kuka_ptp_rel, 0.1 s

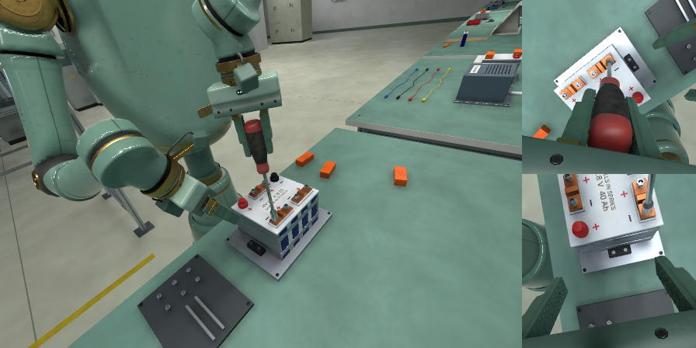R joints 5 19 -8 114 96 -128 -18, 346 -170 199, 1 50 -86, 100 -1 0, 94. L joints 107 -8 -121 85 -93 69 -163, 400 -78 303, 8 -1 -100, -77 -63 -6, 29. Torso joints 522. Base. Camera 680 -335 504, -61 55 -57, 73 66 -15

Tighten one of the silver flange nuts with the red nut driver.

R: PTP_REL {A1 0.02, A2 0.00, A3 0.02, A4 -0.07, A5 0.01, A6 0.01, A7 -0.05}
L: PTP_REL {A1 0.02, A2 0.01, A3 0.11, A4 0.00, A5 -0.01, A6 0.17, A7 3.47}
L: GRIP(19.9)
